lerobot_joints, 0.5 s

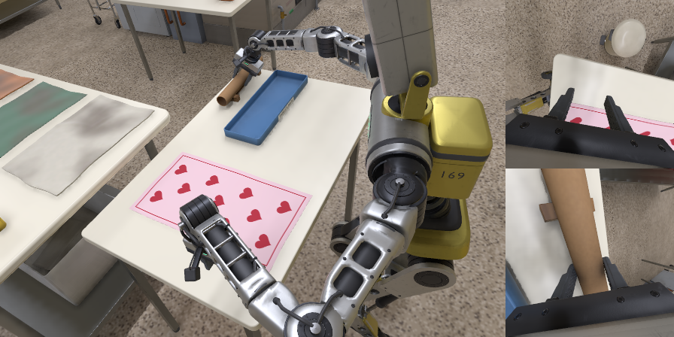R joints 82 51 -91 38 -86 52 -93, 624 -548 858, 49 -10 -87, 85 -17 50, 47. L joints 84 70 -77 109 90 -97 -66, 406 333 927, 0 0 -100, 97 -25 0, 56. Torso joints 354. Base. Camera 137 688 1668, 27 -65 -71, -96 -25 -13
{"right_j1.pos": 82.1, "right_j2.pos": 51.1, "right_j3.pos": -90.9, "right_j4.pos": 37.7, "right_j5.pos": -86.0, "right_j6.pos": 51.9, "right_j7.pos": -92.8, "right_grip.pos": 43, "left_j1.pos": 84.0, "left_j2.pos": 69.8, "left_j3.pos": -77.3, "left_j4.pos": 108.7, "left_j5.pos": 90.2, "left_j6.pos": -97.5, "left_j7.pos": -66.1, "left_grip.pos": 51, "t1.pos": 353.9, "forward.pos": 0.0, "left.pos": 0.0, "turn_left.pos": 0.0}

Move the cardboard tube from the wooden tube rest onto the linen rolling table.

{"right_j1.pos": 89.1, "right_j2.pos": 54.8, "right_j3.pos": -92.4, "right_j4.pos": 46.6, "right_j5.pos": -90.0, "right_j6.pos": 59.6, "right_j7.pos": -86.0, "right_grip.pos": 39, "left_j1.pos": 84.0, "left_j2.pos": 69.9, "left_j3.pos": -77.3, "left_j4.pos": 108.7, "left_j5.pos": 90.2, "left_j6.pos": -97.5, "left_j7.pos": -66.1, "left_grip.pos": 51, "t1.pos": 354.0, "forward.pos": -0.2, "left.pos": 0.0, "turn_left.pos": 0.0}
